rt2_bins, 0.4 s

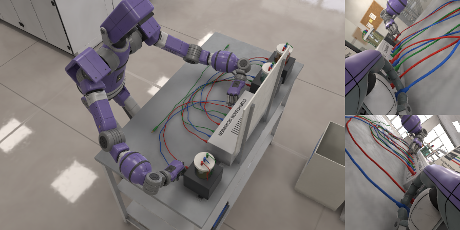R 593 -241 37, 27 35 -90, -9 94 34, 0, tips 19 37 105, 19 57 107, 7 45 63, -10 44 56. L 592 248 36, 27 -33 -91, 3 94 -34, 0, tips 19 -37 105, 19 -57 107, 7 -46 63, -10 -43 56. Base. Camera 997 -820 1331, -38 50 -78, 82 57 -3

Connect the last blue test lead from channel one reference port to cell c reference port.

0 130 128 131 129 116 116 254 128 128 128 128 128 128 128 128 128 128 128 128 130 128 130 128 116 140 255 128 128 128 128 128 128 128 128 128 128 128 128 128 128 128
